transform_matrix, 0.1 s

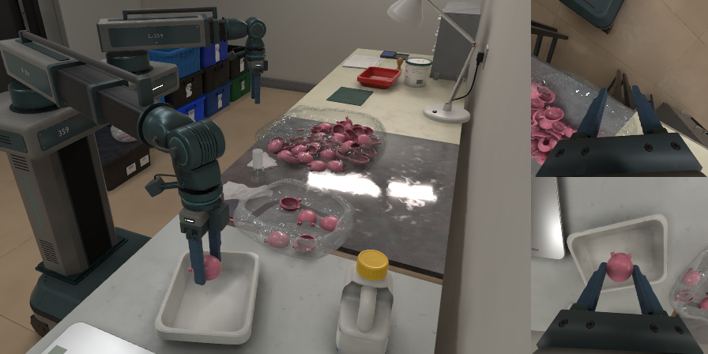R 679 -408 94, 0 0 -100, -5 100 0, 46. L 376 427 95, 0 0 -100, -62 79 0, 46. Camera 1004 -882 602, -36 79 -50, 91 41 0
right matrix: -0.999 -0.045 0.004 0.679 -0.045 0.999 -0.002 -0.408 -0.004 -0.002 -1.000 0.094; gripper: 0.046
left matrix: -0.786 -0.618 0.000 0.376 -0.618 0.786 -0.004 0.427 0.003 -0.003 -1.000 0.095; gripper: 0.046

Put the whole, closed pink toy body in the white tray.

right matrix: -0.999 -0.045 0.004 0.679 -0.045 0.999 -0.003 -0.408 -0.004 -0.003 -1.000 0.090; gripper: 0.037
left matrix: -0.786 -0.618 0.000 0.376 -0.618 0.786 -0.005 0.426 0.003 -0.004 -1.000 0.091
